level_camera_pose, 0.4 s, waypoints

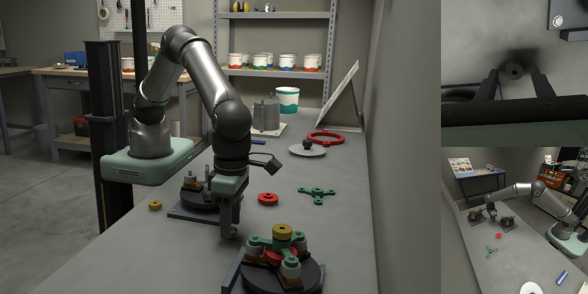R 22 394 699, 0 100 0, -32 0 -95, 51. Base. Camera 1271, 0 30 95, 100 0 0
R506598425500600500468500405051 B500500500

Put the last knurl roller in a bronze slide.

R506601425500600499468499405051
